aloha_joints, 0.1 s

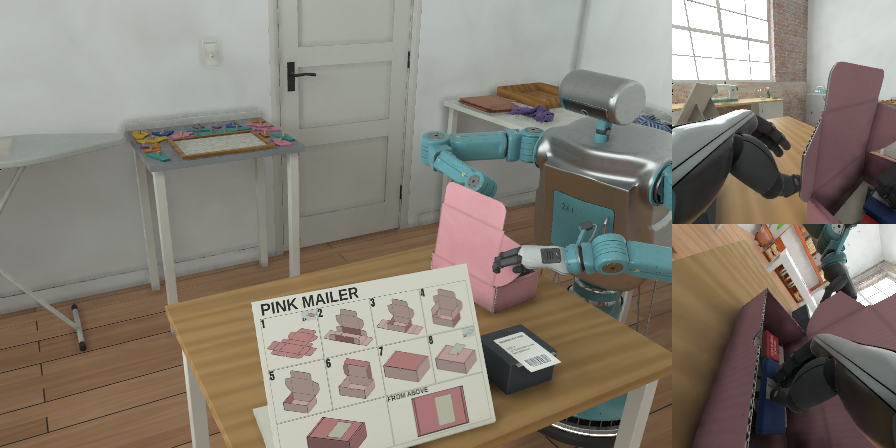R joints 104 39 -95 118 52 -48 27, 547 -45 49, 29 -1 -96, 47 87 14, 7, tips 14 36 124, 21 58 125, 4 58 125. L joints 84 50 -62 91 107 -35 13, 647 129 149, -1 -75 -67, -90 29 -31, 39, tips 14 -21 124, 21 -75 125, 4 -75 125. Torso joints 148. Base. Camera 1690 902 801, -53 -74 -41, -82 58 1
[1.468, 0.874, -1.090, 1.594, 1.875, -0.615, 0.224, 0.41, 0.014, -0.021, 0.124, 0.021, -0.075, 0.125, 0.004, -0.075, 0.125, 1.817, 0.684, -1.657, 2.060, 0.908, -0.846, 0.475, 0.08, 0.014, 0.036, 0.124, 0.021, 0.058, 0.125, 0.004, 0.058, 0.125, 0.148, 0.000, 0.000, 0.000]

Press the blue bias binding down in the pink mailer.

[1.469, 0.910, -1.114, 1.686, 1.817, -0.578, 0.315, 0.44, 0.016, -0.017, 0.124, 0.021, -0.075, 0.126, 0.004, -0.075, 0.125, 1.805, 0.685, -1.663, 2.053, 0.897, -0.837, 0.475, 0.09, 0.017, 0.034, 0.125, 0.021, 0.059, 0.125, 0.004, 0.058, 0.125, 0.148, 0.000, 0.000, 0.000]
